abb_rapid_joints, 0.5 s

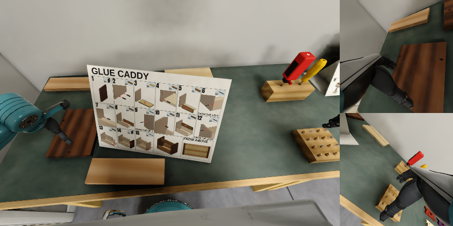R joints -31 36 66 129 71 -86 -11, 271 -506 954, 0 0 -100, 100 0 0, 96, tips 15 -12 123, 21 106 124, 4 106 125. L joints 23 57 -26 121 32 -100 85, 420 365 858, -12 -14 -98, -64 -75 19, 96, tips 16 12 123, 21 -105 124, 4 -107 125. Torso joints 298. Base. Head -5 55. Camera 144 -6 1342, 57 -5 -82, -9 -100 0
T_ROB_R: MoveAbsJ [-30.6,36.4,66.0,129.3,71.3,-86.0,-11.3], vmax, fine, tool0;
T_ROB_R: g_MoveTo 96.0;
T_ROB_R: Set_thumb [15.0,-11.9,123.1];
T_ROB_R: Set_index [21.2,105.6,124.3];
T_ROB_R: Set_middle [4.0,106.2,125.3];
T_ROB_L: MoveAbsJ [23.4,56.6,-26.1,121.3,32.2,-99.6,85.3], vmax, fine, tool0;
T_ROB_L: g_MoveTo 96.0;
T_ROB_L: Set_thumb [15.6,12.0,123.1];
T_ROB_L: Set_index [21.4,-105.5,124.0];
T_ROB_L: Set_middle [4.0,-106.7,125.2];
Set_torso [297.8];
Set_base [0.0,0.0,0.0];
Set_head [-4.9,55.0];

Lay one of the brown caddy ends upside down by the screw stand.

T_ROB_L: MoveAbsJ [30.0,54.8,-29.7,115.2,35.0,-90.7,66.7], vmax, fine, tool0;
T_ROB_L: Set_thumb [15.7,11.9,123.2];
T_ROB_L: Set_index [21.4,-105.7,123.9];
T_ROB_L: Set_middle [4.0,-106.0,126.0];
Set_base [0.0,0.1,0.0];
Set_head [-4.8,54.9];
